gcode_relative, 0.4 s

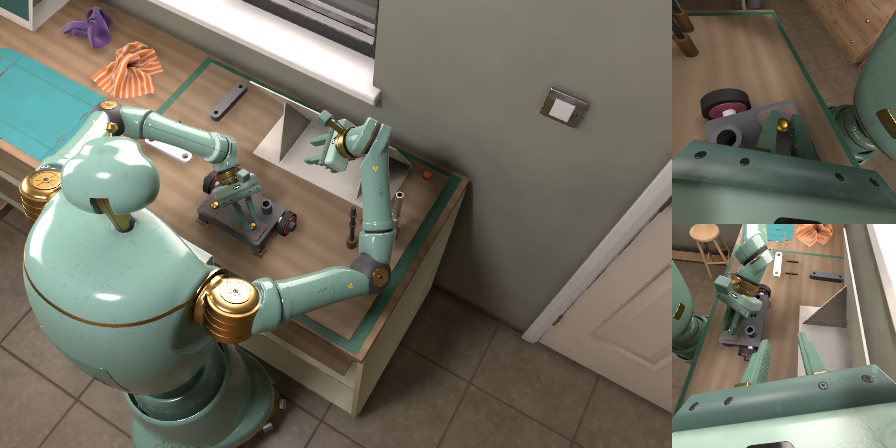R 531 -144 1069, -4 72 -70, 95 25 21, 38. L 364 -58 885, -38 -66 -65, -87 50 0, 17. Base. Camera -167 -631 2248, 41 25 -88, 52 -85 0

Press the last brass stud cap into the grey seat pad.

T2 G91 G1 X0.2 Y0.1 Z-1.5 A-0.1 B-0.5 C0.1 S31.9
